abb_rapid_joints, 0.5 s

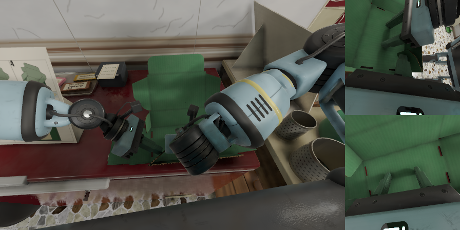R joints 129 20 -111 135 54 -89 124, 409 -73 18, 53 -4 -85, -8 -100 0, 63. L joints 135 36 -122 120 -42 28 132, 371 12 46, -25 -71 -66, -97 14 21, 0. Torso joints 353. Base. Head -8 52. Camera 205 -11 425, 61 -9 -79, -14 -99 0
T_ROB_R: MoveAbsJ [128.6,20.1,-111.5,134.8,54.2,-88.8,124.2], vmax, fine, tool0;
T_ROB_R: g_MoveTo 62.7;
T_ROB_L: MoveAbsJ [135.0,36.3,-121.6,120.3,-42.5,28.2,131.7], vmax, fine, tool0;
T_ROB_L: g_MoveTo 0.0;
Set_torso [353.2];
Set_base [0.0,0.0,0.0];
Set_head [-8.1,52.1];

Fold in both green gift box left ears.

T_ROB_R: MoveAbsJ [127.7,20.1,-112.3,133.9,53.6,-87.8,124.0], vmax, fine, tool0;
T_ROB_R: g_MoveTo 60.2;
T_ROB_L: MoveAbsJ [135.2,34.2,-122.8,121.5,-43.5,24.9,133.4], vmax, fine, tool0;
Set_base [-0.1,0.1,0.0];
